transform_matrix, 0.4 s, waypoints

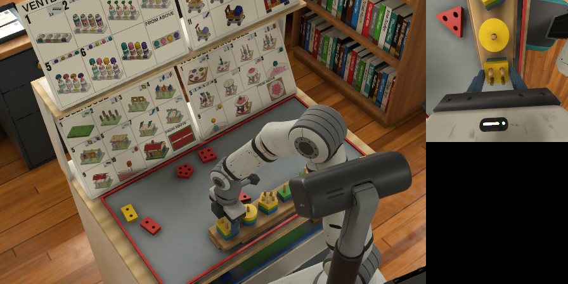R 376 197 915, 0 0 -100, -98 -22 0, 55. Base. Camera -503 559 2299, 63 -24 -74, -38 -92 -3
matrix: 0.219 -0.976 0.001 0.376 -0.976 -0.219 0.002 0.197 -0.002 -0.001 -1.000 0.915; gripper: 0.055
base: 0.000 0.000 0.000

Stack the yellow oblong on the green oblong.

matrix: 0.219 -0.976 0.001 0.376 -0.976 -0.219 0.002 0.198 -0.002 -0.001 -1.000 0.922; gripper: 0.065
